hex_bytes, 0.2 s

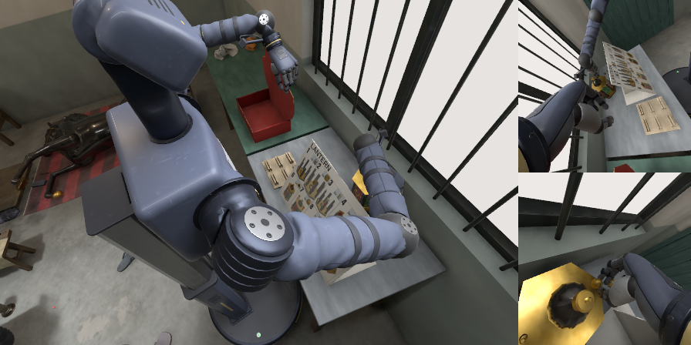R 337 780 457, 0 100 0, 79 0 -62, 10, tips 12 35 123, 24 62 125, 6 59 124, -10 41 59, -21 40 55. L 16 545 788, 4 100 -6, -52 7 85, 7, tips 16 -31 125, 16 -62 126, 7 -44 74, -10 -40 66, -21 -39 60. Base. Camera 1733, -11 79 60, 99 14 0

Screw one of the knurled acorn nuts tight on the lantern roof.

7F97F9807800800800B3A80C7C980A7FB8277FF7F980F80480480680C7FB7F4824800800800800800800EEF800800800800800800800800800800800800800800800801800803
